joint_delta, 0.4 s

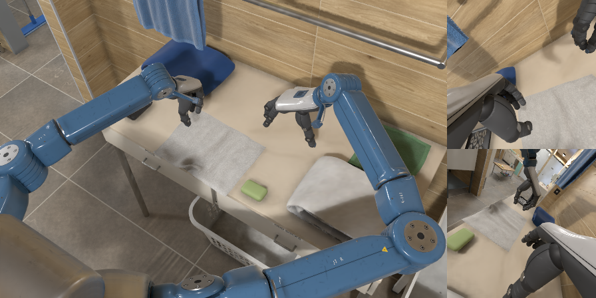R joints 45 84 -35 94 110 -69 -40, 651 -596 1000, 2 2 -100, 71 71 3, 136, tips 21 -16 175, 30 149 177, 6 149 178, -18 150 173, -40 147 146. L joints 87 -5 -79 66 60 -72 41, 804 -295 992, -3 3 -100, -85 52 4, 44, tips 22 -34 177, 30 -99 178, 5 -99 178, -18 -101 173, -39 -103 155. Torso joints 306. Camera -199 -312 2051, 62 -5 -79, -16 -98 -7

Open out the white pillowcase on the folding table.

R500500499501501502500500t500500500i500500500m499499500r500500500l500500500 L503416439368585614382500t500500500r500501500l500500500 T501
